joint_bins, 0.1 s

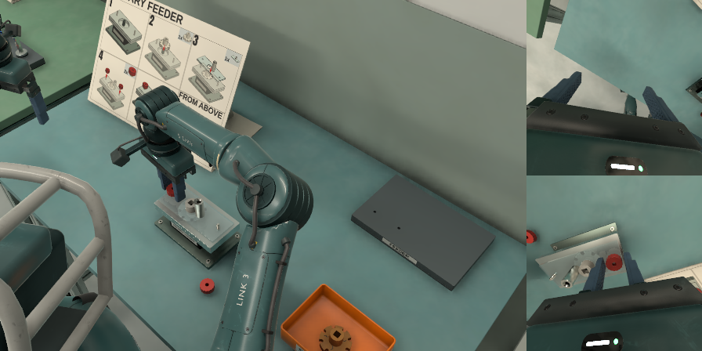R joints 121 -1 -111 72 -53 82 90, 463 54 85, 0 0 -100, 44 90 0, 34. L joints -31 133 36 77 126 -95 13, 473 396 179, 0 0 -100, 0 -100 0, 110. Torso joints 255. Base. Camera -116 -350 874, 63 23 -74, 35 -94 0

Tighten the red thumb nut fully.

124 129 134 128 122 132 88 78 128 128 128 128 128 128 128 255 128 128 128 128
